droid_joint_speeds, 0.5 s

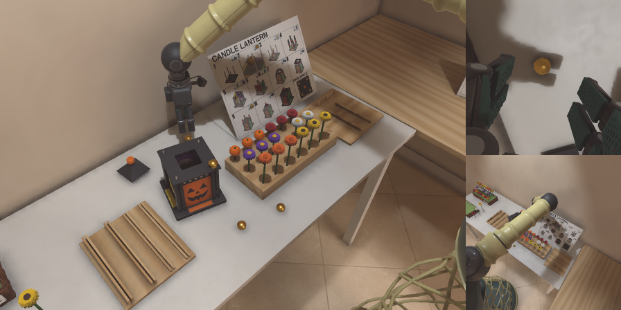R joints 98 48 38 73 114 49 -9, 802 -536 94, -1 0 -100, -38 92 1, 70. Torso joints 843. Base. Camera 502 324 878, 11 -68 -73, -99 -16 0

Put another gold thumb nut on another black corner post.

[-0.01, 0.00, 0.01, -0.02, 0.01, 0.00, -0.03, 0.38, 0.000, 0.000, 0.000, 0.000]
